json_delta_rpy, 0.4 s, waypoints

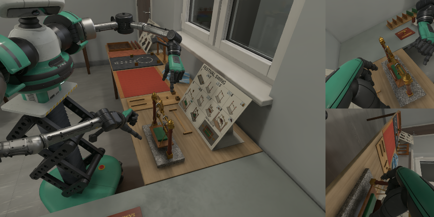R 437 -65 128, 59 29 -76, -45 89 0, 69, tips 15 -10 124, 15 104 124, 6 43 74, -10 40 66, -21 39 59. L 549 127 261, -24 -11 -97, -45 89 1, 71, tips 15 12 123, 15 -105 124, 6 -44 74, -10 -40 66, -21 -40 59. Base. Camera 643 -688 697, -12 81 -58, 99 15 1

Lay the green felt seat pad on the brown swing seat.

{"done": true}
